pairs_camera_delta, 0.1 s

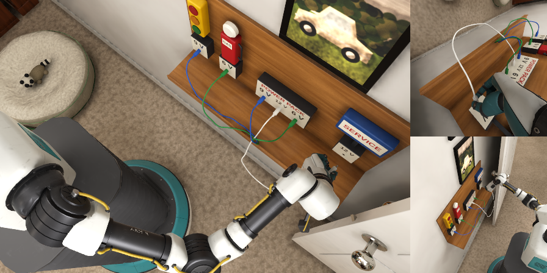R 355 99 994, 80 -6 60, -55 -47 69, 1, tips 16 35 125, 16 58 126, 7 45 63, -10 43 56, -22 42 51. Base. Camera 1105, -7 -32 -95

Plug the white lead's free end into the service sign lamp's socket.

position x=+14 y=-15 z=+7 rotation rx=-3.4 ry=-1.5 rz=-4.5 grip=-1 thumb thumb_x=+1 thumb_y=+10 thumb_z=-3 index index_x=+2 index_y=-11 index_z=-3 middle middle_x=+0 middle_y=+0 middle_z=+0 ring ring_x=+0 ring_y=-1 ring_z=+1 little little_x=+0 little_y=+0 little_z=+0 | base forward=+0 left=+0 turn_left=+0.0
